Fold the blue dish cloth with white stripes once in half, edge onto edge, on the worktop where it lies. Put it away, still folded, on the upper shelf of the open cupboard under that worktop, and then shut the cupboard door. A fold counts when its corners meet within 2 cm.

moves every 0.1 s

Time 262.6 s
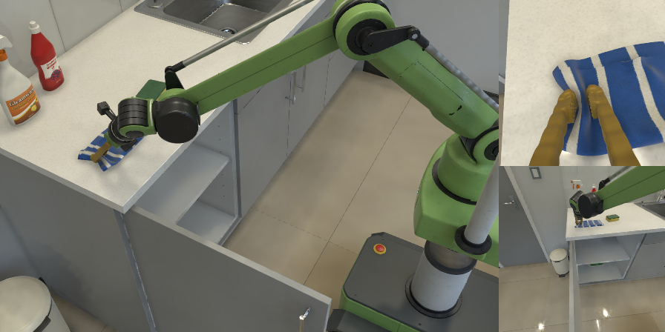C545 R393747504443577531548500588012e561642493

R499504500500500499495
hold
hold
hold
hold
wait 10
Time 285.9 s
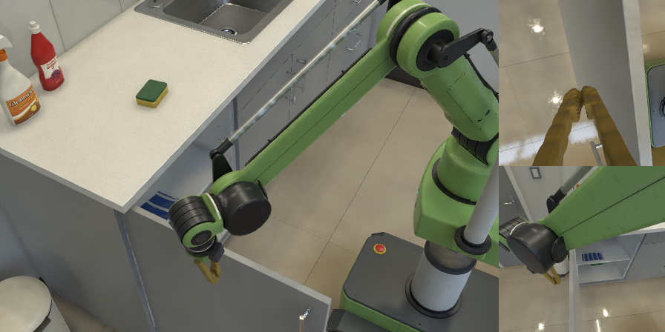C545 R478764417508598515547483586000e582631462

R501531500500500500500
R501518500
hold
hold
hold
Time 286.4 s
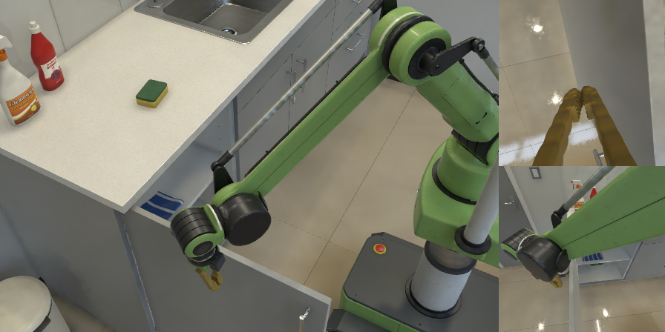C545 R477770417508598515547483586000e579635461

R508499513501500500500
R515499527502500500500
R521499537503500500500
R522500540505499500500
R522500545507499500500
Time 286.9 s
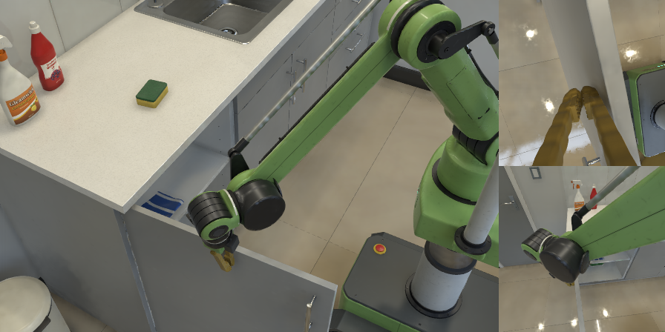C545 R486770434508598521547478586000e583629466

R521500547507499501500
R517501546508499502500
R514500547509499503500
R511501546509498503500
R508500543508498503500
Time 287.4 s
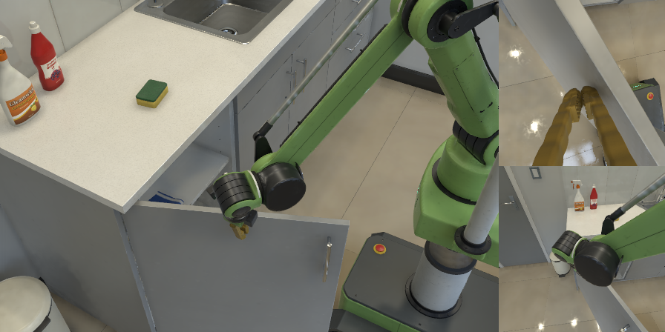C545 R493771459502594534546469583000e589623473

R505500536506498503500
R502500529505498503500
R501500527505498504500
R500500527505498504500
R499500530505498505500
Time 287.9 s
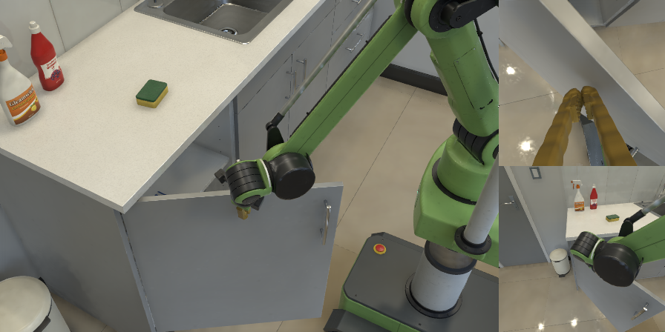C545 R494772475495591541545465582000e591620478

R496500535505498506500
R493500541505497507500
R490501547506496508500
R487501548505496509500
R484501546504496511500
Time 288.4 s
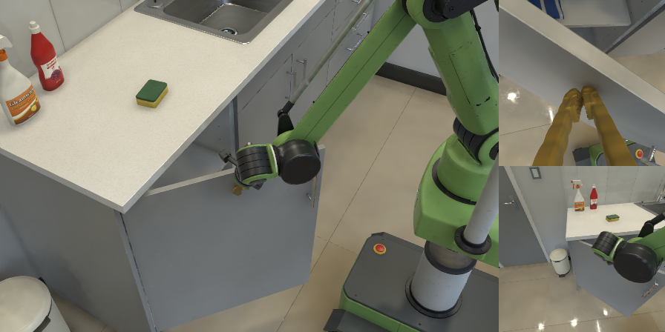C545 R489773495482586547545465582000e591619485

R481500544503496512500
R479500543503496512500
R479500538501497511500
R479501534500497511500
R478501531500498511500
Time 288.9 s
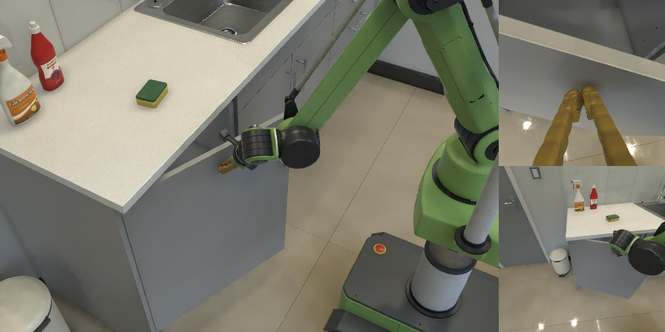C545 R477774518460579547546473584000e588619493

R477500530499498511500
R478500527498498511500
R479500524498498510500
R481500519498498508500
R485499515498499507500
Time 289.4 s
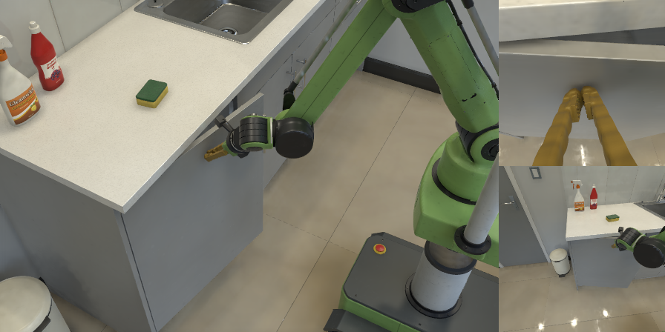C545 R465774531447573543547484587000e583622501

R486499513498500507500
R485500512497500507500
R485500512496499507500
R486499511496499507500
R485499510496500506500
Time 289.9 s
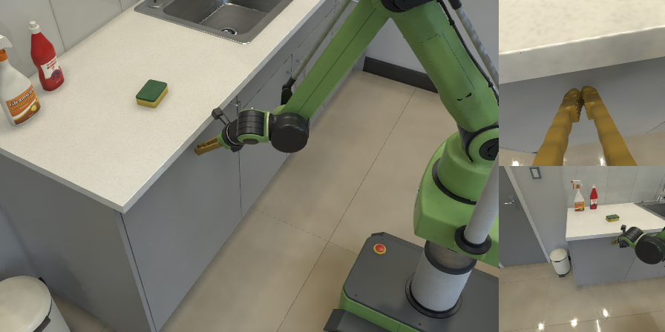C545 R457774538438569538548495588000e580625506

R486500509496500506500
R491499506
hold
hold
hold
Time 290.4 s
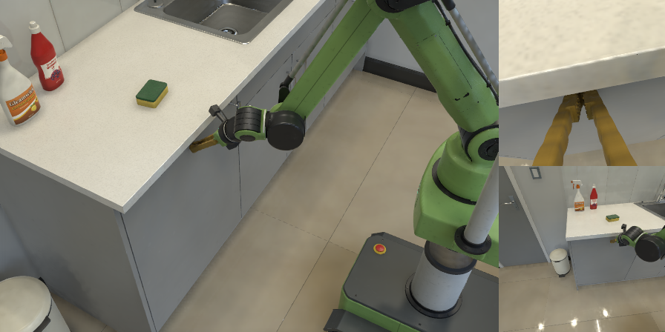C545 R454775540435567536548500588000e578626508

R511493494500500500540
R521487488500500500540
R530480482500500500540
R533478480500500500540
R536476480500500500540
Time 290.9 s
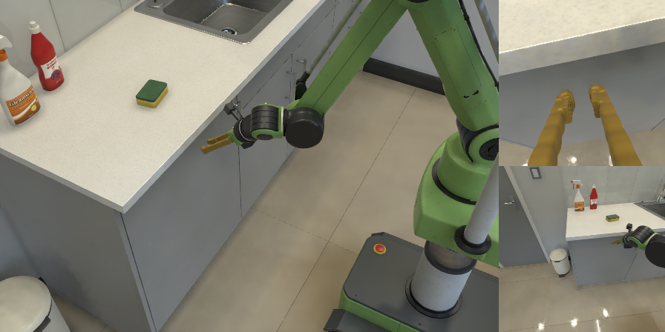C545 R467766533435567536548500588023e589619505

R534477481500500500540
R528482483500500500540
R522486487500500500540
R512492493500500500540
R504496498500500500540
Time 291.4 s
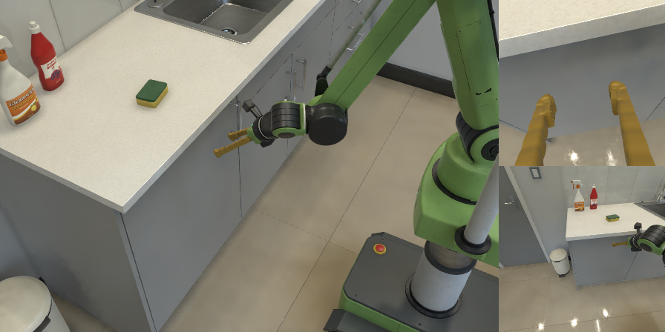C545 R478760526435567535548500588068e603611501

R500499500500500500533
hold
R501499499
R501499499
hold
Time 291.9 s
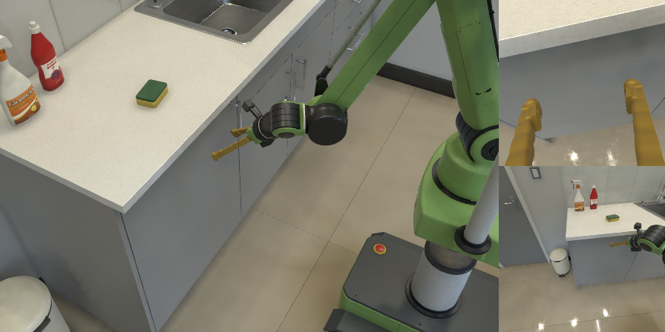C545 R478760527435567535548500588096e603611501

hold
hold
hold
hold
hold
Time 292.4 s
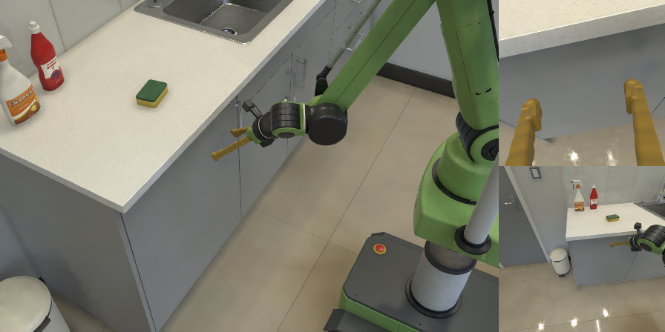C545 R478760527435567535548500588096e603611501

hold
hold
hold
hold
hold
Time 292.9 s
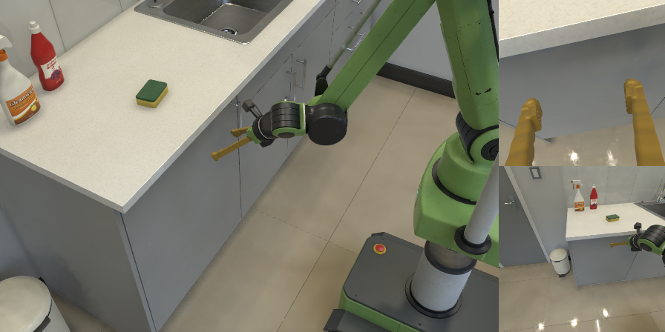C545 R478760527435567535548500588096e603611501

done
